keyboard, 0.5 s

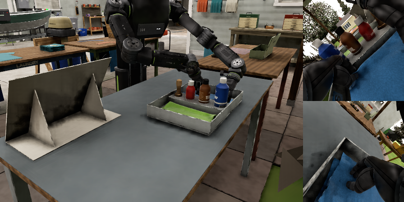R 243 429 1177, -7 100 -6, 73 9 67, 18, tips 13 24 104, 18 55 105, 3 55 105, -11 51 102, -23 52 92. L 348 426 1052, -14 98 -16, 63 22 75, 0, tips 16 -41 101, 18 -53 107, 3 -47 105, -11 -42 102, -23 -44 92. Base. Camera 1260, 0 37 93, 100 0 0

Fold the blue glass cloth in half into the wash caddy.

R> d2 f1 w1
